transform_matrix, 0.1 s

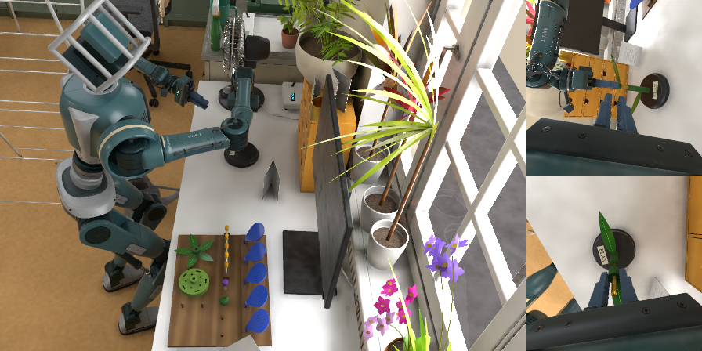R 508 -2 903, -2 -2 -100, 87 -50 0, 19. L 402 110 945, 54 -80 -24, -14 20 -97, 11. Base. Camera -127 -1315 2111, 35 61 -71, 89 -44 6
right matrix: 0.498 0.867 -0.017 0.508 0.867 -0.498 -0.020 -0.002 -0.026 -0.005 -1.000 0.903; gripper: 0.019
left matrix: -0.827 -0.137 0.545 0.402 -0.562 0.199 -0.803 0.110 0.001 -0.970 -0.242 0.945; gripper: 0.011
base: 0.000 0.000 0.000

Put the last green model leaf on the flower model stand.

right matrix: 0.498 0.867 -0.016 0.508 0.867 -0.499 -0.019 -0.004 -0.025 -0.004 -1.000 0.889; gripper: 0.013
left matrix: -0.827 -0.137 0.545 0.402 -0.562 0.199 -0.803 0.110 0.001 -0.970 -0.242 0.946
